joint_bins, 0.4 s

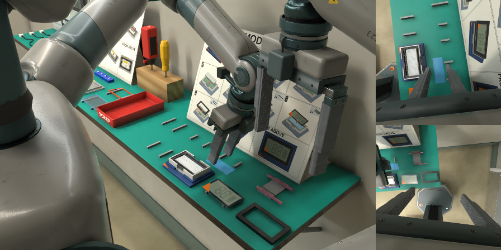R joints 99 11 -64 110 -71 113 -75, 442 14 229, 0 0 -100, 0 -100 0, 128. L joints -58 144 50 124 102 -79 0, 475 272 35, -8 32 -94, 97 23 0, 42. Torso joints 605. Camera 90 -356 550, 37 78 -50, 90 -43 -1

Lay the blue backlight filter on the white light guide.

128 128 128 128 128 128 128 255 122 128 127 128 122 130 131 83 128
